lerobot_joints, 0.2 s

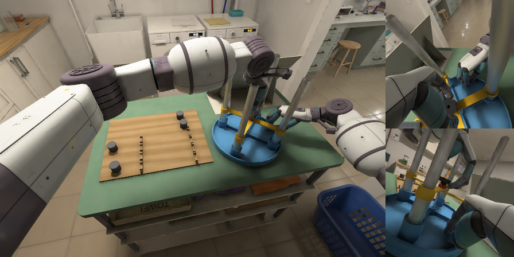R joints 64 43 -36 67 115 -69 -68, 796 -292 39, 3 46 -89, 40 81 44, 0, tips 20 55 151, 30 65 155, 6 61 152. L joints 103 12 -82 81 66 -75 46, 761 -182 161, -25 4 -97, -88 41 25, 40, tips 21 -26 153, 30 -85 154, 6 -87 154. Torso joints 476. Base. Head 6 46. Camera 198 9 619, 69 7 -72, 10 -99 0
{"right_j1.pos": 64.4, "right_j2.pos": 42.8, "right_j3.pos": -35.6, "right_j4.pos": 66.7, "right_j5.pos": 114.6, "right_j6.pos": -68.6, "right_j7.pos": -68.3, "right_grip.pos": 0, "right_thumb_x.pos": 20.2, "right_thumb_y.pos": 55.4, "right_thumb_z.pos": 151.3, "right_index_x.pos": 29.6, "right_index_y.pos": 64.8, "right_index_z.pos": 154.5, "right_middle_x.pos": 6.4, "right_middle_y.pos": 61.0, "right_middle_z.pos": 152.3, "left_j1.pos": 102.9, "left_j2.pos": 11.6, "left_j3.pos": -82.1, "left_j4.pos": 81.1, "left_j5.pos": 65.6, "left_j6.pos": -75.1, "left_j7.pos": 46.5, "left_grip.pos": 34, "left_thumb_x.pos": 21.0, "left_thumb_y.pos": -25.8, "left_thumb_z.pos": 152.7, "left_index_x.pos": 29.9, "left_index_y.pos": -85.5, "left_index_z.pos": 154.0, "left_middle_x.pos": 5.9, "left_middle_y.pos": -86.8, "left_middle_z.pos": 153.8, "t1.pos": 475.9, "forward.pos": 0.0, "left.pos": 0.0, "turn_left.pos": 0.0, "pan.pos": 5.8, "tilt.pos": 45.8}

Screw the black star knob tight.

{"right_j1.pos": 64.7, "right_j2.pos": 42.6, "right_j3.pos": -35.7, "right_j4.pos": 66.3, "right_j5.pos": 114.4, "right_j6.pos": -68.7, "right_j7.pos": -68.4, "right_grip.pos": 0, "right_thumb_x.pos": 26.3, "right_thumb_y.pos": 85.2, "right_thumb_z.pos": 136.3, "right_index_x.pos": 28.7, "right_index_y.pos": 40.3, "right_index_z.pos": 142.4, "right_middle_x.pos": 6.9, "right_middle_y.pos": 52.7, "right_middle_z.pos": 148.0, "left_j1.pos": 104.9, "left_j2.pos": 11.7, "left_j3.pos": -84.4, "left_j4.pos": 79.8, "left_j5.pos": 70.4, "left_j6.pos": -71.7, "left_j7.pos": 36.7, "left_grip.pos": 19, "left_thumb_x.pos": 22.1, "left_thumb_y.pos": -41.0, "left_thumb_z.pos": 149.9, "left_index_x.pos": 29.8, "left_index_y.pos": -78.8, "left_index_z.pos": 152.6, "left_middle_x.pos": 5.8, "left_middle_y.pos": -84.3, "left_middle_z.pos": 153.1, "t1.pos": 473.9, "forward.pos": 0.0, "left.pos": 0.1, "turn_left.pos": 0.0, "pan.pos": 5.7, "tilt.pos": 45.7}
